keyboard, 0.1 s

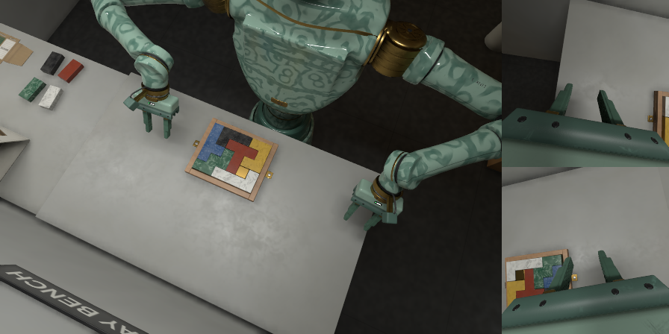R -264 794 357, -17 87 -46, -94 0 34, 47. L 299 803 97, -24 87 -43, -88 0 48, 47. Base. Camera 1823, 1 96 30, 100 -1 0

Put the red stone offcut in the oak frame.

esc
